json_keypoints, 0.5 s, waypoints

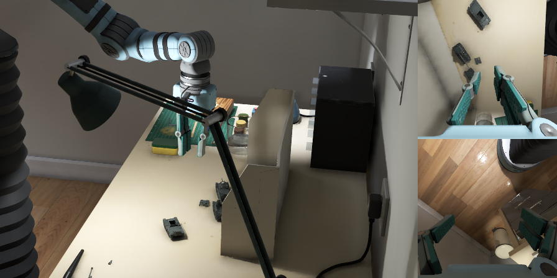R 429 -354 160, 0 0 -100, 0 100 0, 120. L 392 441 136, -1 -1 -100, -85 -53 2, 28. Camera 1554 -343 793, -74 53 -41, 57 82 2
{"right": {"points": [429.0, -353.8, 280.4, 429.1, -423.9, 160.5, 429.0, -283.9, 160.3]}, "left": {"points": [393.7, 442.3, 256.4, 371.9, 427.9, 136.9, 412.2, 453.2, 136.0]}}

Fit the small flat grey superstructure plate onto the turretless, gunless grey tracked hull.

{"right": {"points": [428.8, -353.9, 280.5, 428.8, -424.0, 160.6, 428.8, -284.0, 160.5]}, "left": {"points": [409.4, 452.2, 246.8, 392.8, 435.0, 126.8, 425.4, 469.6, 126.7]}}
